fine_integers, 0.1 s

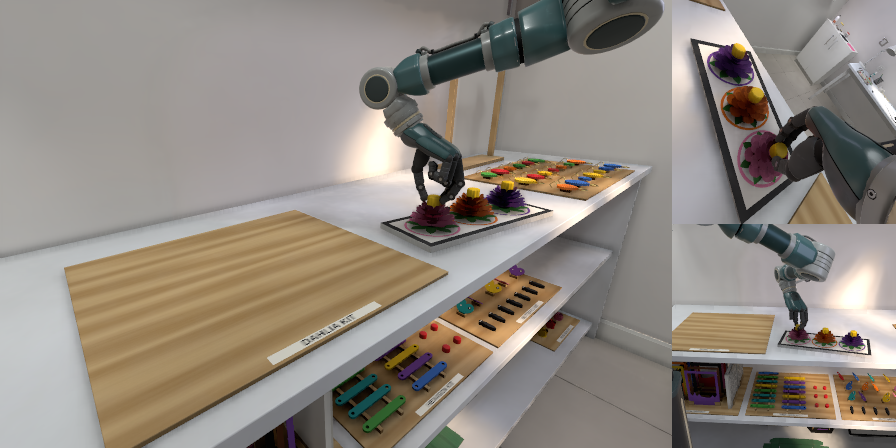R 317 -481 78, 0 0 -100, -96 -27 0, 20, tips 15 27 124, 23 62 125, 6 63 125, -10 43 58, -22 41 53. Base. Camera 100 158 261, 54 -77 -35, -82 -57 -2
31691,-48073,7825,25065,-18908,22,1990,1474,2738,12410,2347,6186,12503,633,6270,12549,-1000,4256,5846,-2193,4054,5328,0,0,0

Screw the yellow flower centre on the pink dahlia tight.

31727,-48114,7842,25055,-18887,-58,2162,1470,2631,12409,2358,6310,12520,634,6394,12554,-1028,4201,5797,-2166,4050,5336,0,0,2
